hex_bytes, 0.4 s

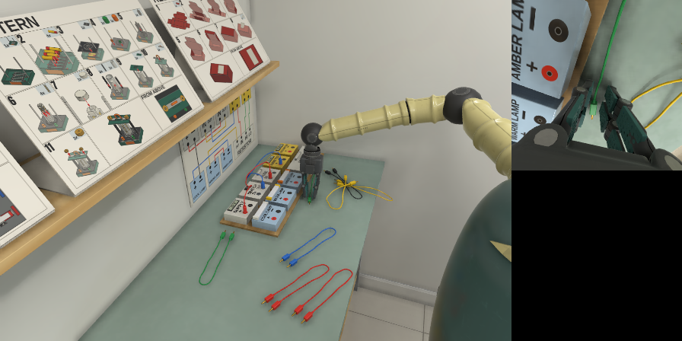R 167 800 1182, -4 99 -12, 96 0 -29, 22. Base. Camera 1647, -3 51 86, 100 6 0

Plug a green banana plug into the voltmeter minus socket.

8067FF87A800800800CD0800800800
